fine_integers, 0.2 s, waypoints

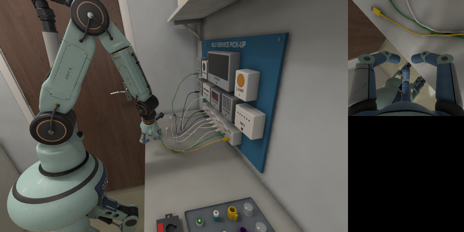R 279 177 80, -7 40 -91, 17 -90 -41, 27, tips 0 -22 132, 18 10 133, -18 11 133. Base. Camera 319 -576 539, 12 90 -42, 98 -17 -9
27866,17738,8048,-27134,-2568,488,2654,0,-2166,13233,1829,1033,13290,-1827,1066,13269,0,0,0

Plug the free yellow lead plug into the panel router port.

27867,17809,8030,-27143,-2567,491,2644,0,-2109,13233,1838,1047,13291,-1798,1025,13264,0,3353,2
